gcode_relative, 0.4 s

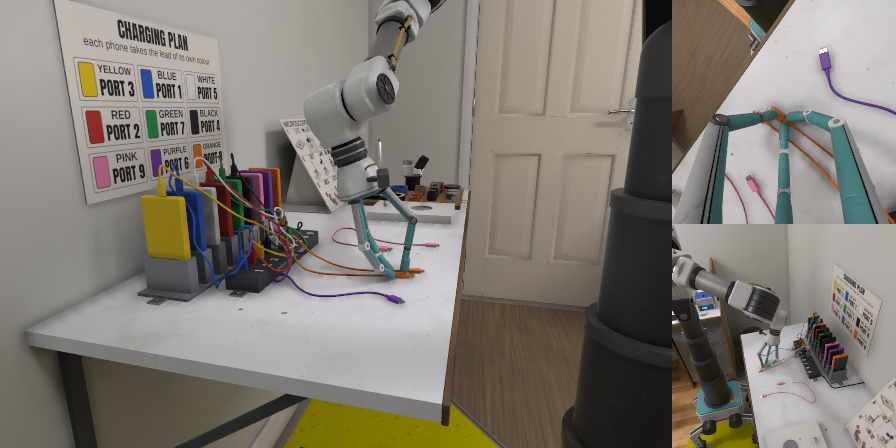R 344 -158 14, -33 -8 -94, 91 21 -34, 13, tips 0 -18 199, 9 5 200, -10 5 199. Base. Camera 214 562 286, 30 -92 -25, -95 -30 -2

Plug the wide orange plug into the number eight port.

G91 G1 X-8.2 Y-0.9 Z-0.3 A-0.1 B0.0 C-2.5 S13.6
